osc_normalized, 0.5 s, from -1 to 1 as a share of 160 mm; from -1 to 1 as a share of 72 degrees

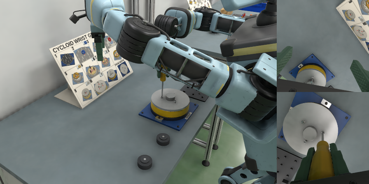R 421 38 189, 1 -1 -100, 73 68 0, 27. L 618 188 302, 0 0 -100, 60 -80 0, 110. Base. Camera 12 855 688, 46 -70 -54, -84 -54 0

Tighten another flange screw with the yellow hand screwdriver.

[-0.007, 0.005, 0.009, -0.005, -0.004, -0.121, 0.99, 0.000, 0.000, 0.000, 0.000, 0.000, 0.000, -0.99, 0.000, 0.000, 0.000]
